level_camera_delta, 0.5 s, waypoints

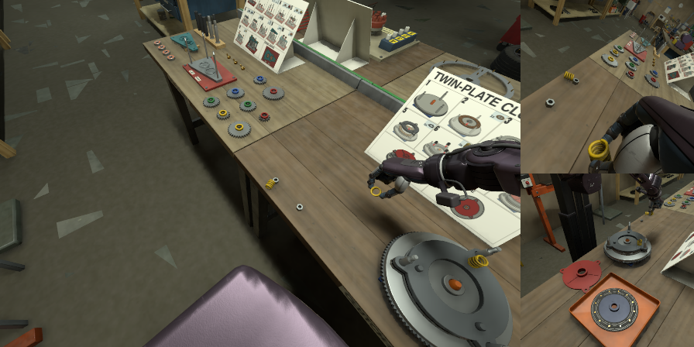R 279 433 256, -13 99 -8, -57 0 82, 9, tips 12 25 104, 13 56 105, 6 37 54, -8 35 48, -18 34 44. Base. Head 50 55. Camera 1429, 0 82 57, 100 0 0

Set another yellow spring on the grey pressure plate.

R546494438482554542491t501506499i501493498m500500500r500500500l500499500 B500500500
